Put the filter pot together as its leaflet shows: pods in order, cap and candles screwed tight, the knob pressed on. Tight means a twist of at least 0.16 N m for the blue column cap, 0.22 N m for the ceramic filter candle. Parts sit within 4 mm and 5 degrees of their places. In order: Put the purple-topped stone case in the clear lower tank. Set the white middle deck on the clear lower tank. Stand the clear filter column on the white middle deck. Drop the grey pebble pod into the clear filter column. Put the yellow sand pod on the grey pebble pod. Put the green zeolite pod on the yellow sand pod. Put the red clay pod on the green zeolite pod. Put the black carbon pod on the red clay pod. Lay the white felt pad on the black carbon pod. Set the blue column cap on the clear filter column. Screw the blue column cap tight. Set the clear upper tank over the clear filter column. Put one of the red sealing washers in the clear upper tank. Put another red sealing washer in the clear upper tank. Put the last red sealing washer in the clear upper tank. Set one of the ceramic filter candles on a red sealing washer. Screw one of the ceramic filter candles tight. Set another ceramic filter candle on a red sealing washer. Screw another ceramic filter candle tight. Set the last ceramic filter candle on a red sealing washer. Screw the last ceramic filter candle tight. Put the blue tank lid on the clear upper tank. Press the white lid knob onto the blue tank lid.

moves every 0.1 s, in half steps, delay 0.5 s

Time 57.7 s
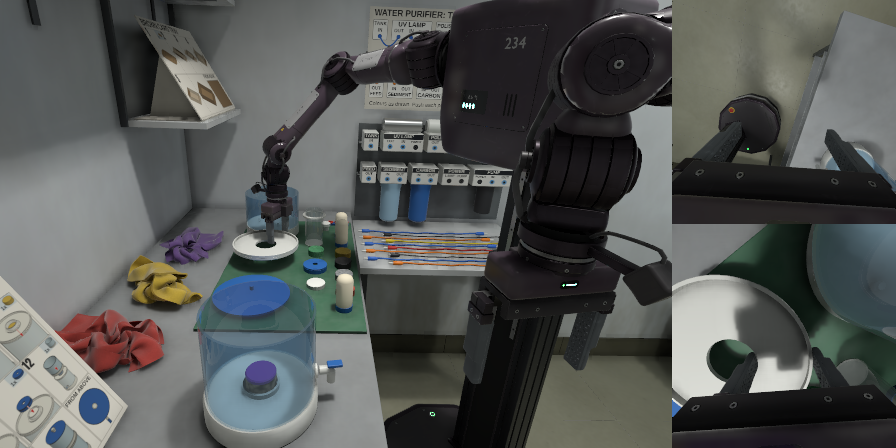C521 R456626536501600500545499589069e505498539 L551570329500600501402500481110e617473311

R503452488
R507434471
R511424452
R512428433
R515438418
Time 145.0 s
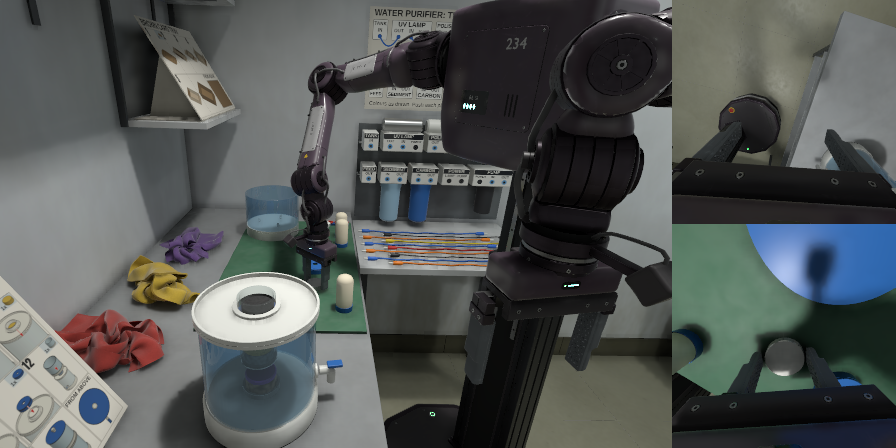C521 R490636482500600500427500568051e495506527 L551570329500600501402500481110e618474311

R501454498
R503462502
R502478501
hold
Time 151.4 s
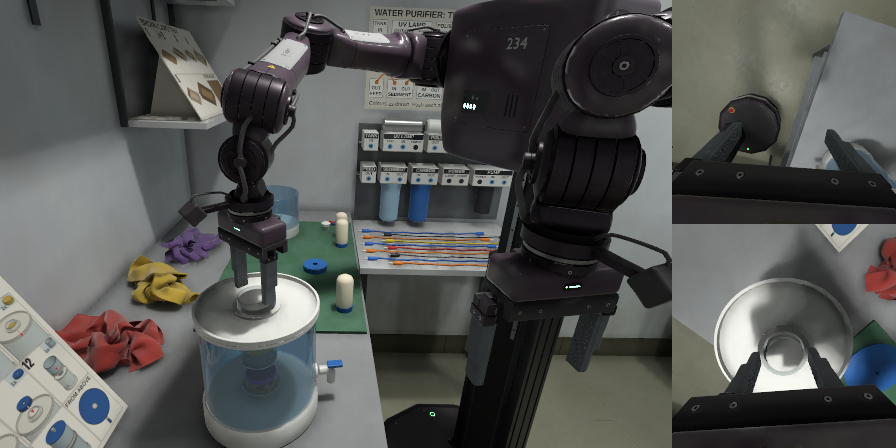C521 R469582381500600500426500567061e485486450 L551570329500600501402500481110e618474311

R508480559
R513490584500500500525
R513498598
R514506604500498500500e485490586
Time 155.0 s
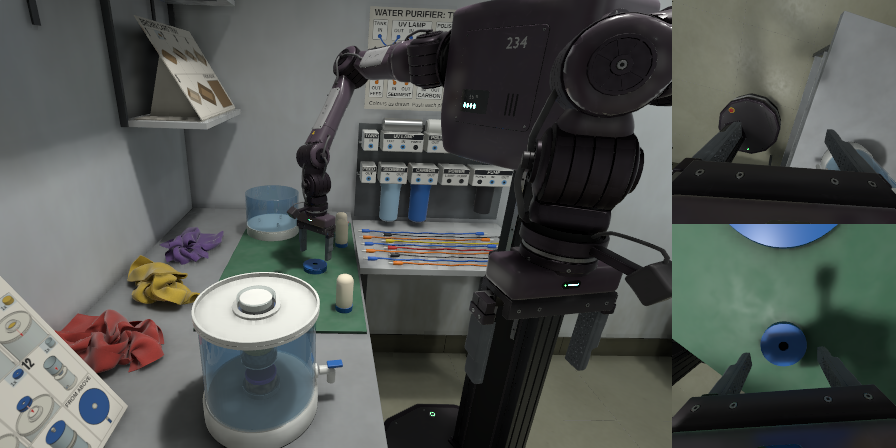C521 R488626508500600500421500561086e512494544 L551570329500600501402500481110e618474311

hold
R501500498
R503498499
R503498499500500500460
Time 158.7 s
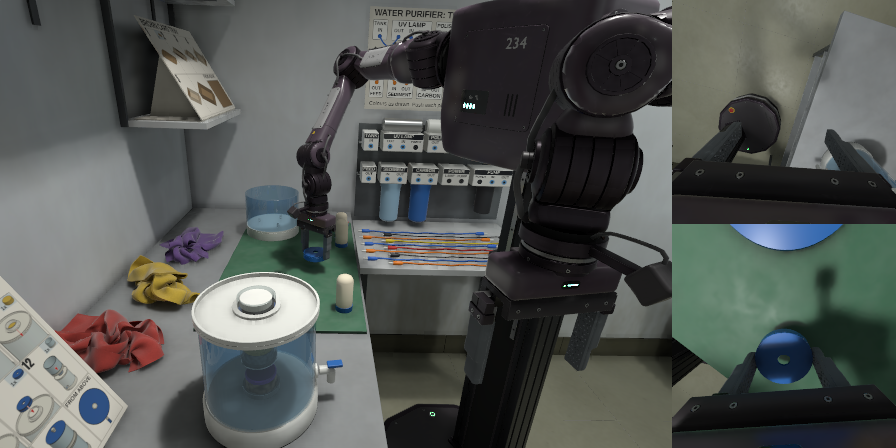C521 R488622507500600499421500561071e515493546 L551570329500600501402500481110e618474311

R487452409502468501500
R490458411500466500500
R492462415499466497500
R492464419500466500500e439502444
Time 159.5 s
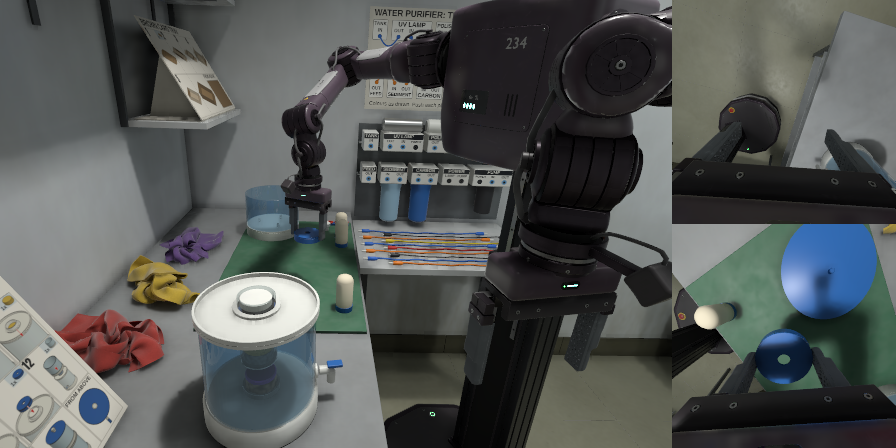C521 R483597476500600500406500535071e503495537 L551570329500600501402500481110e618474311

R492476429500466500500
R491476428499464502500e462486431
R492478427499464502500e464472425
R493478428500466500500e468466423
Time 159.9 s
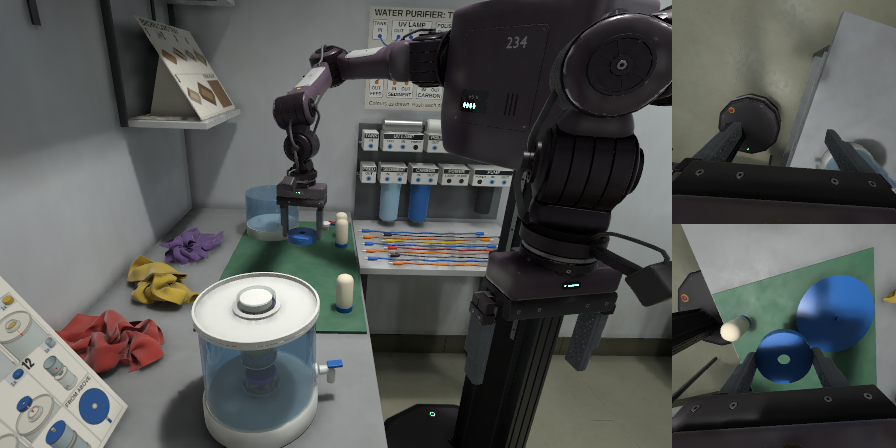C521 R481590459500600500400500508071e491495525 L551570329500600501402500481110e618474311

R492478429500466500500e475466423
R491480428498466499500
R491480428498466499500e487478423
R492482427499464502500e491468417
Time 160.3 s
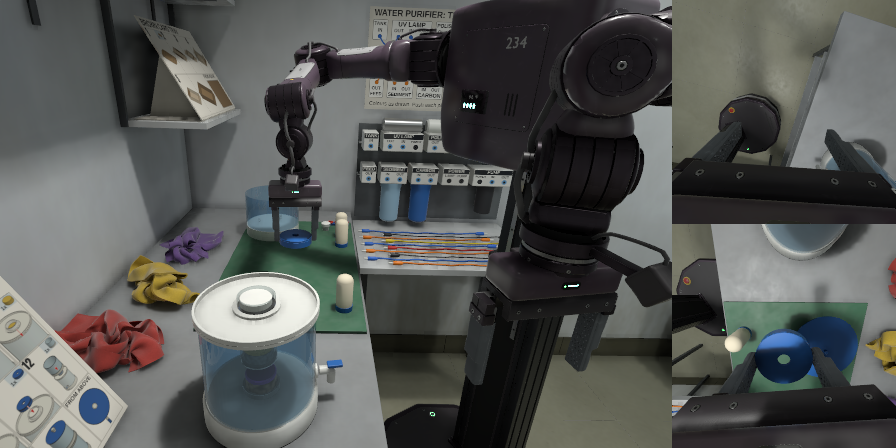C521 R479585442500600500402500481071e483492509 L551570329500600501402500481110e618474311

R491482424499464502500
R489484420500466500500
R490486416500466500500
R489488410499466502500
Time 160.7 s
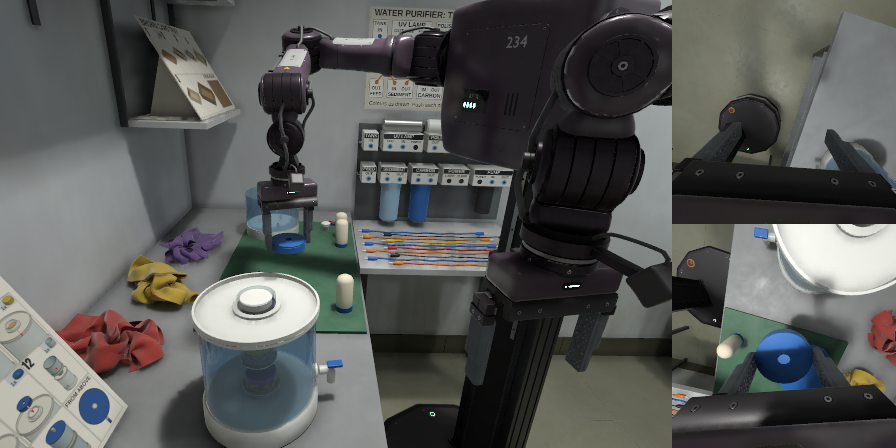C521 R476581426501600500410501456071e479485493 L551570329500600501402500481110e618474311

R489490406497468501500
R489498410498474499500
R490506423500482500500
R493512447499492502500
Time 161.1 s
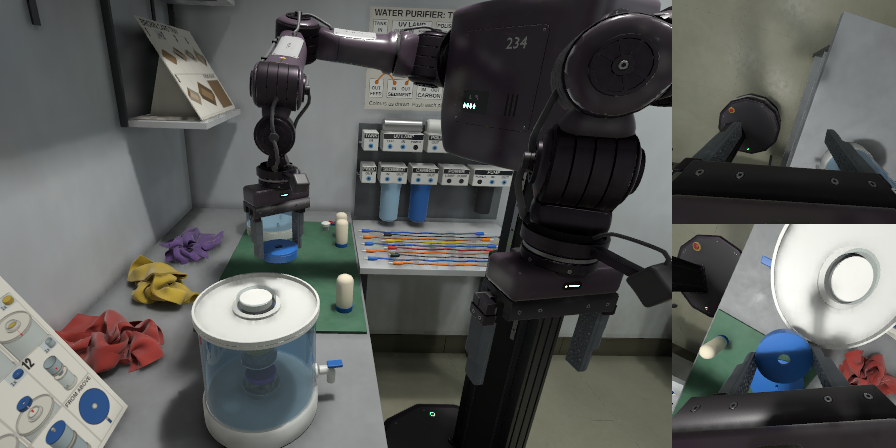C521 R474578408500600501425501433071e478481474 L551570329500600501402500481110e618474311

R496516471
R498512492
hold
hold
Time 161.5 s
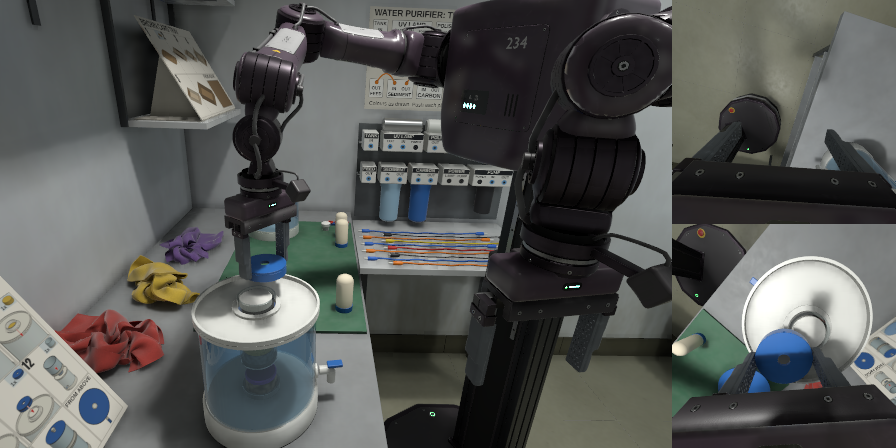C521 R471577388501600500442501419071e483482454 L551570329500600501402500481110e618474311

hold
hold
hold
hold
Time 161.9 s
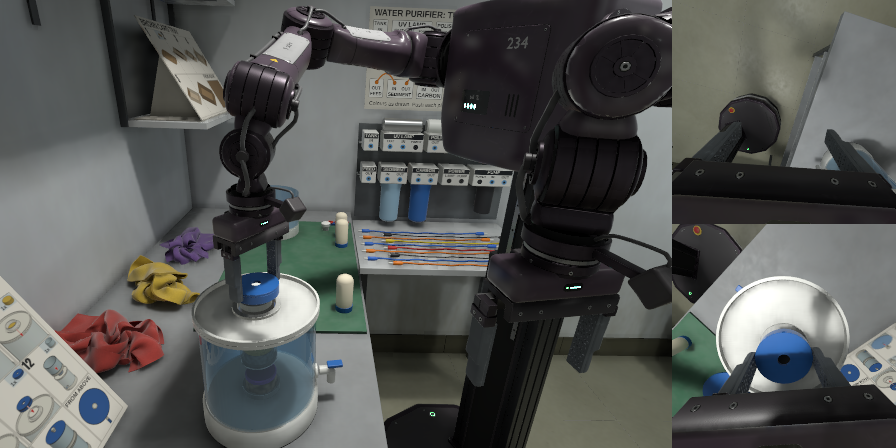C521 R470580381500600500443500418071e485484450 L551570329500600501402500481110e618474311

R501498506
hold
hold
R502500504
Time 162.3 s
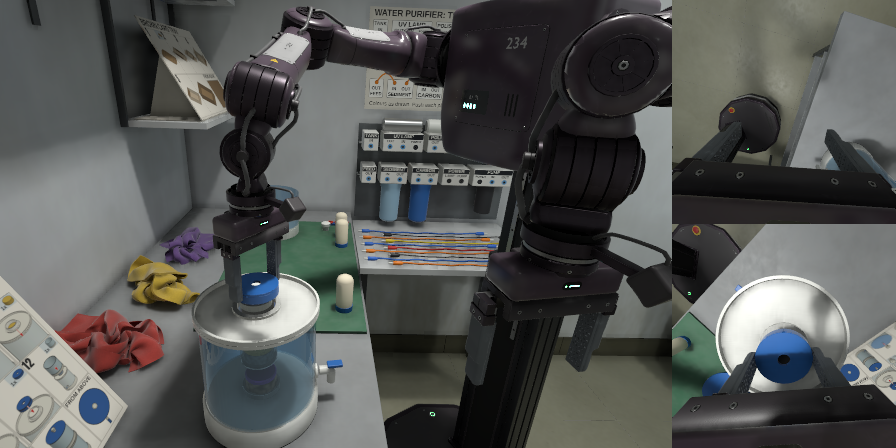C521 R470580381500600500443500418071e485484450 L551570329500600501402500481110e618474311

hold
hold
R501504506
R501508506
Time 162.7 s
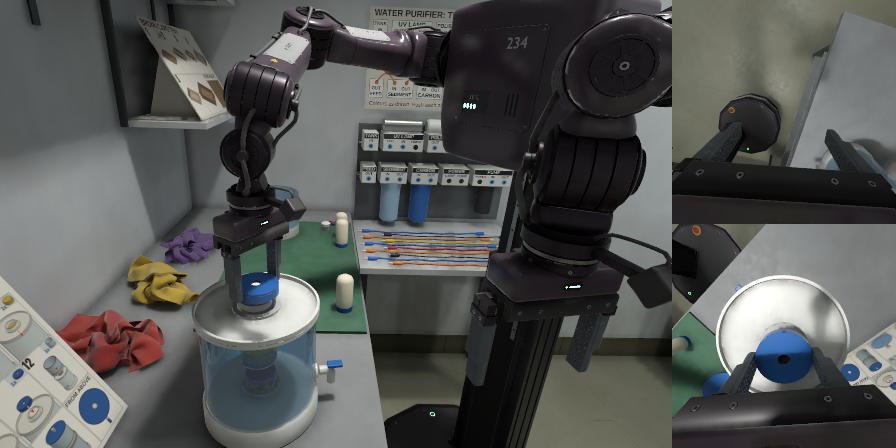C521 R470580381500600500443500418071e485484450 L551570329500600501402500481110e618474311

R502510504
R501512503
R501512503
R502508504
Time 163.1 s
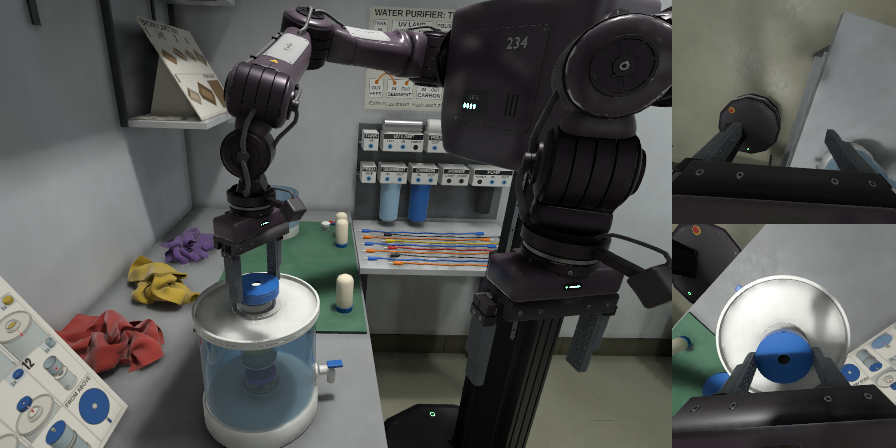C521 R470580382500600500443500418071e485484450 L551570329500600501402500481110e618474311

hold
hold
R502506504500532500500
R502506504500566500500
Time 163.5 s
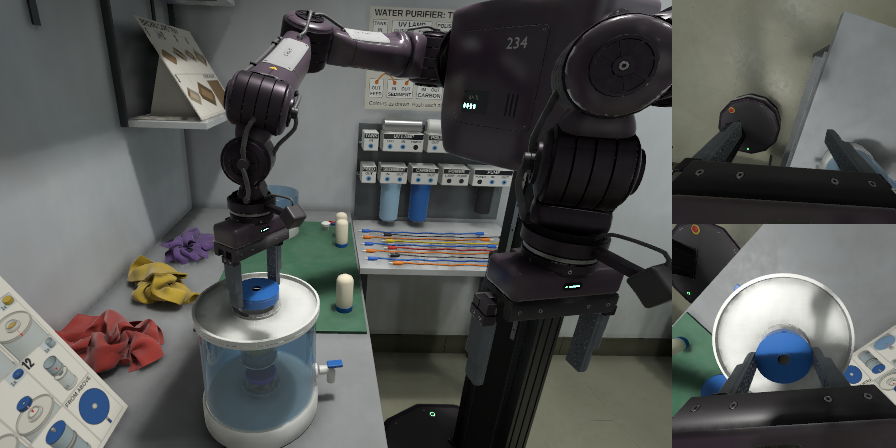C521 R470583382500600500443500418071e485486449 L551570329500600501402500481110e618474311

R502508504499588502500e497516501
R502508504499602502500e498512499
R502508504500608500500e502510497
R502508504500608500500e503504492 Le493500500
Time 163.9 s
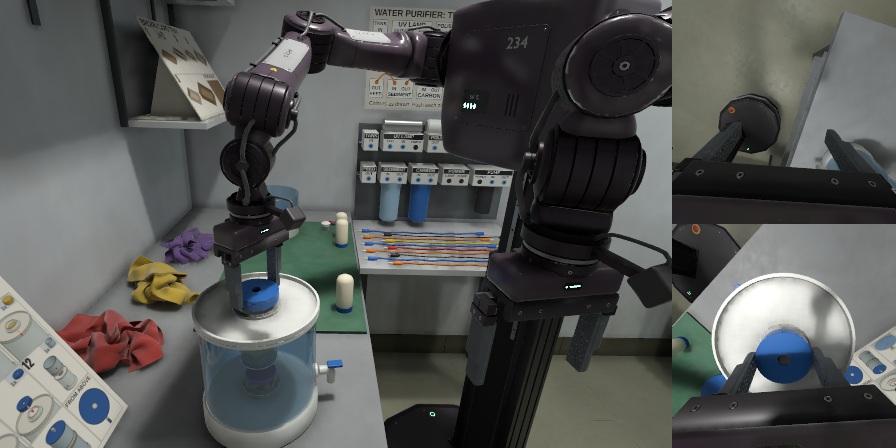C521 R470583382501600501436501423071e485486449 L551570329500600501402500481110e618474311

R502508504500608500500e502506494 Le496504499
R502508504502608501500e503508492
R502508504502608501500e500510493
R502508504500608500500e503506492
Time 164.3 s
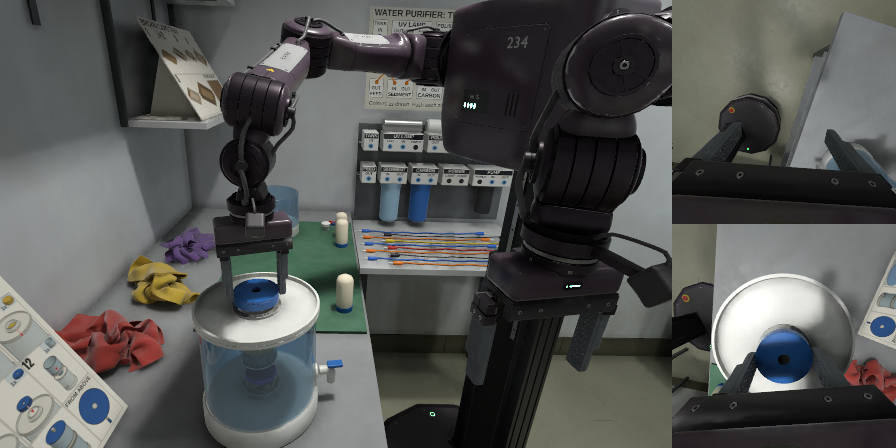C521 R470583382501600500401501486071e485488450 L551570329500600501402500481110e618474311

R502508504502608501500e504502491 Le493494500
R502508504502610501500e501506491
R502508504500608500500e503510492
R502508504501608498500e504504491 Le496498499
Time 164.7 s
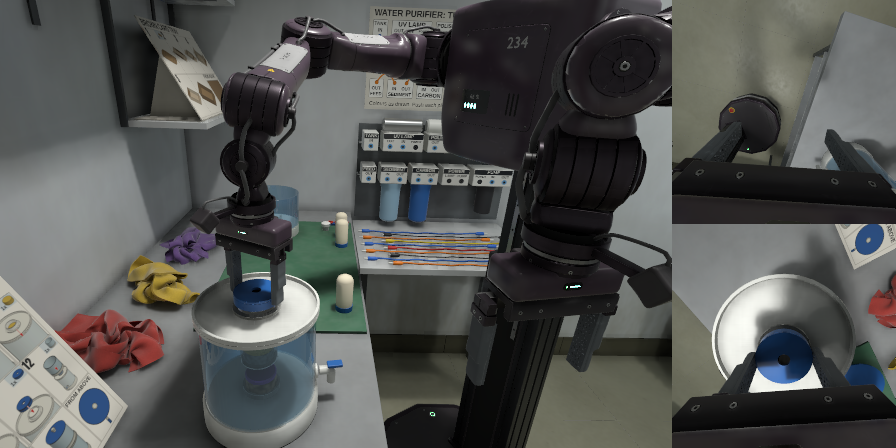C521 R470583382501600500422501563071e484488450 L551570329500600501402500481110e618475311

R502508504501610498500e504502491
R504508505501608498500e503508495
R504508505501608498500e502504494
R504508505501608498500e502510494
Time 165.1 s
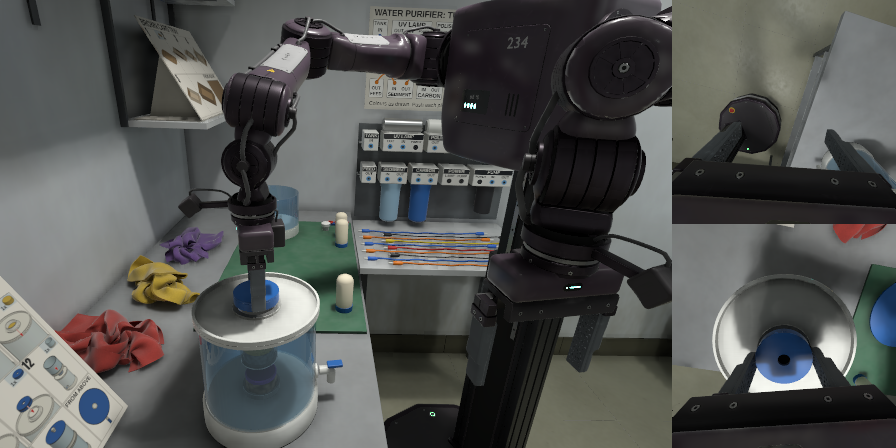C521 R470583381500600499493501600071e484488450 L551570329500600501402500481110e617473311

R504506505501608498500e504508493
R504504505501606498500e503504492
R504502505501594498500e500502493
R505500506501578498514e502504494
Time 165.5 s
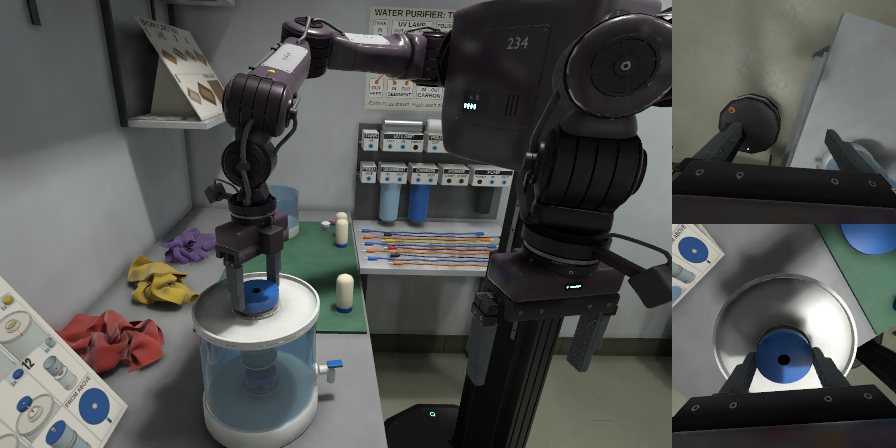C521 R470583381500600499569501573071e484488450 L551570329500600501402500481110e618475311

R505500506501546498509e503500492
R504500505
hold
R502498504498496499500
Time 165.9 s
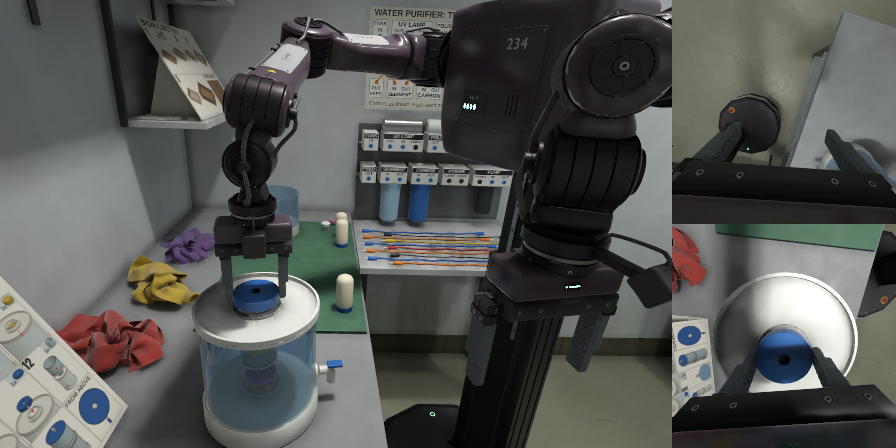C521 R470583381499600500600501504071e484488450 L551570329500600501402500481110e618475311

R502498504498468499500
R501498503500438500500
R501498503500414500500
R501498503500400500500
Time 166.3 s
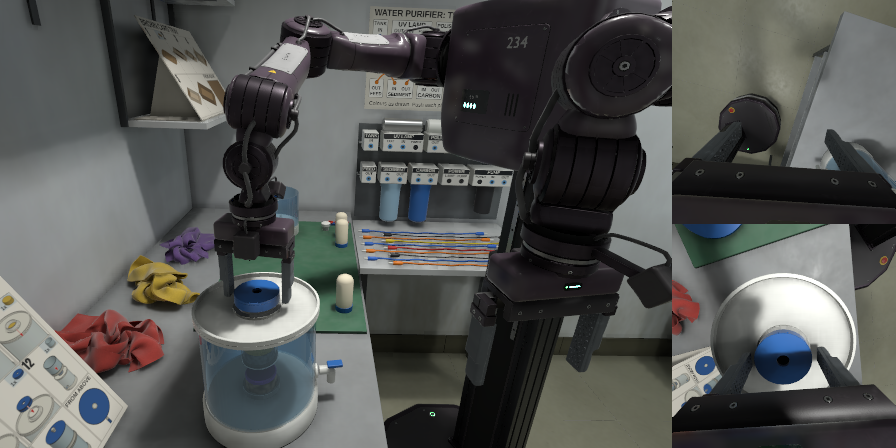C521 R470584381500600500599500484085e485488450 L551570329500600501402500481110e618475311

R501498503499394502500e511472483
R502500504500392500500
R502498504500394500500
R501498503498394499500
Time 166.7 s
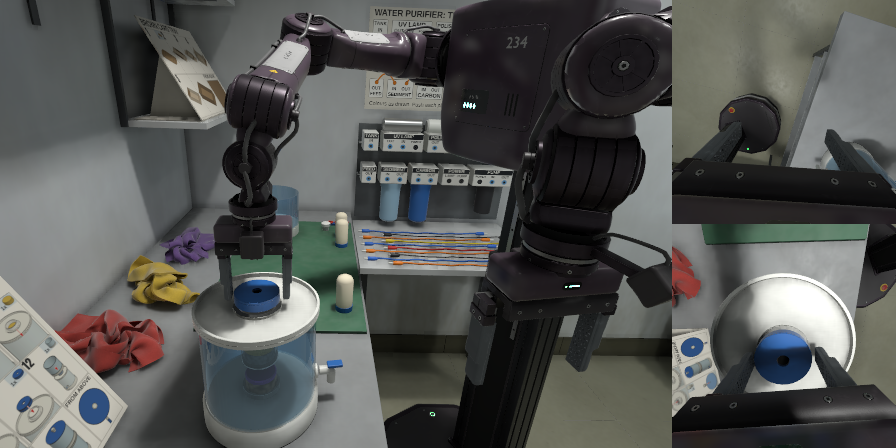C521 R471584382501600500597499526080e485485449 L551570329500600501402500481110e618475311

R501498503498392499500e504494493
R499498504499394502500e502506494
R499500504499394502500e502506494
R502498504500392500500e503506492
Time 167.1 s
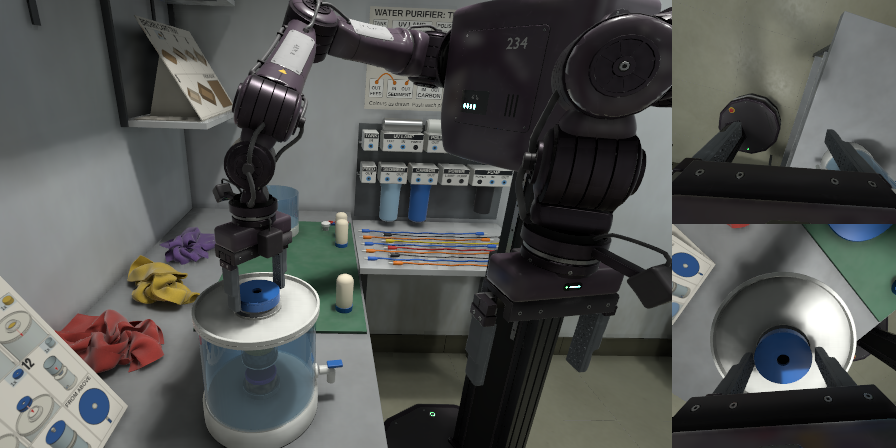C521 R471584381500600501547499588080e487479447 L551570329500600501402500481110e618475311

R502498504500392500500e503506492
R502498504498392499500e502500497
R501498503498392499500e502500497
R501498503500394500500e502508494
